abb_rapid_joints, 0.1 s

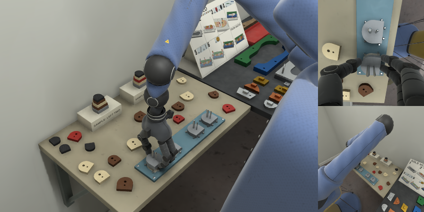R joints 115 8 -117 129 -57 6 24, 491 68 49, -1 0 -100, -100 -5 1, 49, tips 0 -36 176, 15 35 178, -15 35 178. Torso joints 630. Base. Camera -119 675 967, 55 -55 -63, -71 -71 1
MoveAbsJ [114.5,8.1,-116.9,129.0,-57.4,5.5,23.6], vmax, fine, tool0;
g_MoveTo 49.1;
Set_thumb [0.0,-36.5,176.4];
Set_index [15.2,35.1,178.0];
Set_middle [-15.2,35.1,177.9];
Set_torso [630.3];
Set_base [0.0,0.0,0.0];

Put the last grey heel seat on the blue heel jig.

MoveAbsJ [114.5,8.4,-117.1,128.9,-57.1,6.0,23.0], vmax, fine, tool0;
g_MoveTo 34.2;
Set_thumb [0.0,-24.3,173.3];
Set_index [15.2,25.9,175.7];
Set_middle [-15.2,26.0,175.8];
